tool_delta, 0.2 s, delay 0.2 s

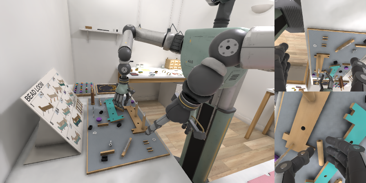R -59 394 747, 1 100 0, -64 1 -77, 24, tips 0 -22 145, 23 20 147, 0 20 147, -23 20 147. L 136 287 389, -13 91 39, -95 0 -32, 126, tips 0 76 145, 23 -74 147, 0 -74 147, -23 -74 147. Camera 456, 3 37 93, 100 -9 0

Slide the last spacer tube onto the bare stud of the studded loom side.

R501498511500500500501t500500500i500500500m500500500r500500500 L500500500
